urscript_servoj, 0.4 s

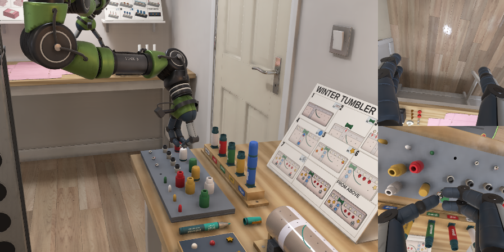R joints -16 -11 94 -39 -87 -83, 387 -201 89, -1 1 -100, -22 97 1, 3, tips 0 -11 128, 12 10 130, -12 8 129. L joints 65 32 64 -38 -110 -74, 253 741 238, 0 0 -100, -100 0 0, 126, tips 0 75 145, 12 -74 147, -12 -74 147. Torso joints 841. Base. Camera 22 -1178 519, 34 88 -33, 93 -36 2
servoj([-0.2875, -0.1836, 1.6324, -0.6891, -1.5188, -1.4467]) # right
rq_move(248) # right
set_thumb([0.000, -0.011, 0.128]) # right
set_index([0.012, 0.010, 0.130]) # right
set_middle([-0.012, 0.008, 0.129]) # right
servoj([1.1336, 0.5517, 1.1135, -0.6693, -1.9221, -1.2883]) # left
rq_move(0) # left
set_thumb([0.000, 0.075, 0.145]) # left
set_index([0.012, -0.074, 0.147]) # left
set_middle([-0.012, -0.074, 0.147]) # left
set_torso([0.841])
set_base([0.000, 0.000, 0.0000])

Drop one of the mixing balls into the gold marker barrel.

servoj([-0.1528, -0.1025, 1.6241, -0.6874, -1.3660, -1.7458]) # right
rq_move(253) # right
set_thumb([0.000, -0.010, 0.127]) # right
set_index([0.012, 0.008, 0.129]) # right
